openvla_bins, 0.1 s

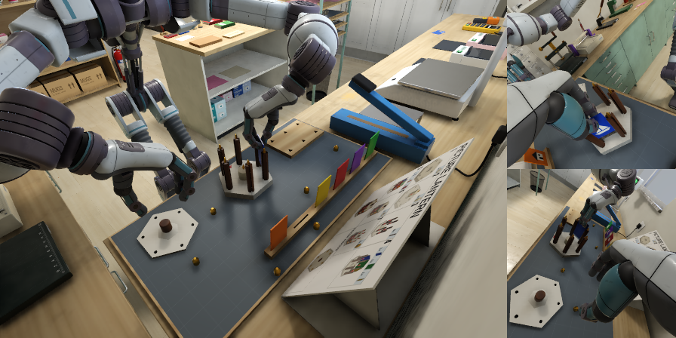R -187 59 553, 7 75 66, 82 -42 39, 62, tips 21 17 153, 30 99 155, 5 99 155. L 18 -84 791, -4 77 64, 95 -16 26, 0, tips 22 -47 153, 30 -64 155, 6 -65 155. Base. Camera 610, -7 -75 -66

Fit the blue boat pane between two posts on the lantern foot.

128 128 128 128 128 128 133 128 128 128 128 128 128 128 128 128 128 130 129 128 128 128 0 128 128 128 128 128 128 128 128 128 128 128 128
